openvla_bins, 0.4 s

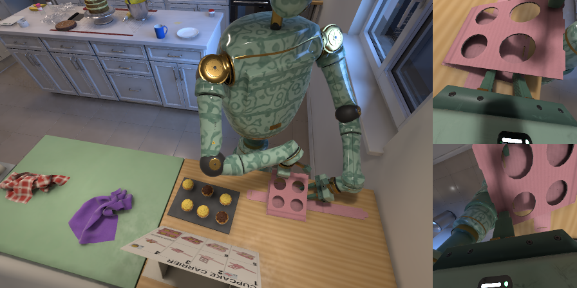R 289 130 959, 8 48 87, -22 86 -45, 0. L 401 227 974, -68 38 63, 13 -78 61, 36. Base. Camera 940, -4 -62 -79

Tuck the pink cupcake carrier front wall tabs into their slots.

128 128 128 128 128 128 0 154 109 91 128 131 126 99 128 128 128
